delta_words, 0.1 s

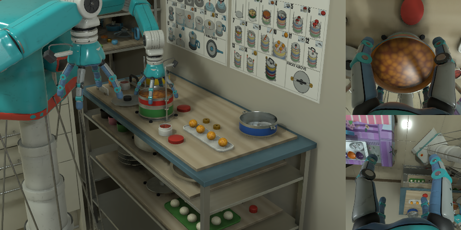R -204 403 1086, 0 100 0, 16 0 99, 126, tips 0 -73 123, 72 0 123, 0 72 123, -72 0 123. L -77 657 1744, 0 100 1, 97 0 -24, 126, tips 0 78 120, 78 0 120, 0 -79 119, -77 0 120. Base. Camera 750, -1 39 92, 100 2 0

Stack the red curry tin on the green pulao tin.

R right 0i500500500r500500500 L right 1 up 7 tipaway 0t500505497i505500497m500495497r494500496 B500500500
